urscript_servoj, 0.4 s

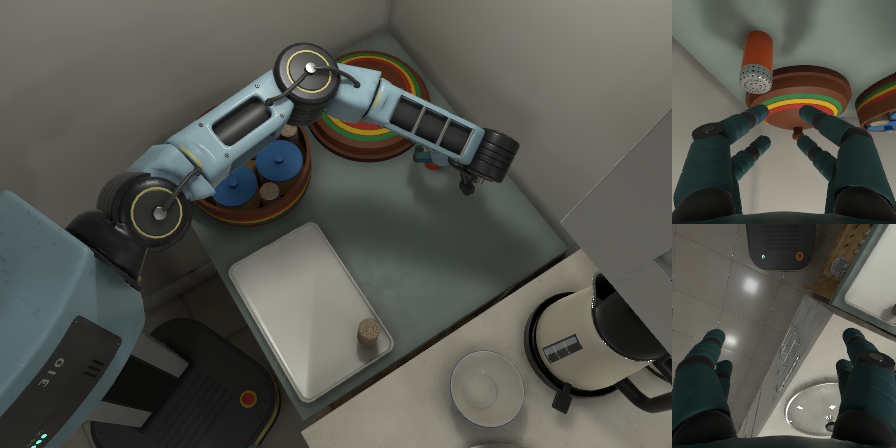R joints 72 11 -66 111 80 -115 3, 348 17 1098, 0 0 -100, 0 100 0, 112, tips 19 -66 131, 19 66 131, -19 66 131, -19 -66 131. L joints 46 86 -65 70 -117 100 -138, 258 698 983, -56 35 -75, -54 -84 2, 29, tips 18 22 131, 19 -23 131, -19 -22 131, -19 22 131. Torso joints 781. Base. Camera 423 141 1898, -21 31 -93, 83 56 0
servoj([1.2596, 0.1980, -1.1466, 1.9343, 1.3910, -2.0060, 0.0596]) # right
rq_move(0) # right
set_thumb([0.019, -0.066, 0.131]) # right
set_index([0.019, 0.066, 0.131]) # right
set_middle([-0.019, 0.066, 0.131]) # right
set_ring([-0.019, -0.066, 0.131]) # right
servoj([0.8080, 1.4957, -1.1354, 1.2201, -2.0386, 1.7449, -2.4051]) # left
rq_move(189) # left
set_thumb([0.018, 0.022, 0.131]) # left
set_index([0.019, -0.023, 0.131]) # left
set_middle([-0.019, -0.022, 0.131]) # left
set_ring([-0.019, 0.022, 0.131]) # left
set_torso([0.781])
set_base([0.000, 0.000, 0.0000])

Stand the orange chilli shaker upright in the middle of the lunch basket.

servoj([1.2592, 0.1981, -1.1463, 1.9352, 1.3918, -2.0064, 0.0606]) # right
servoj([0.8349, 1.4341, -1.1196, 1.1478, -2.1502, 1.6850, -2.5350]) # left
set_base([0.000, 0.000, -0.0003])
